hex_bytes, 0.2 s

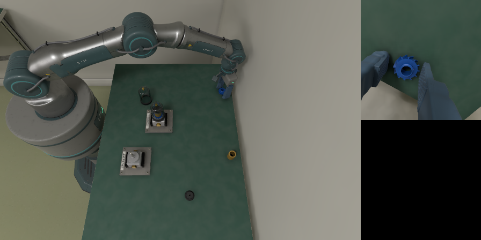R 207 832 628, -4 100 8, -37 -9 93, 52. Base. Camera 1695, 0 89 47, 100 0 0

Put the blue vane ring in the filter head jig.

7FA7FD7FC7FC7E87FD999800800800
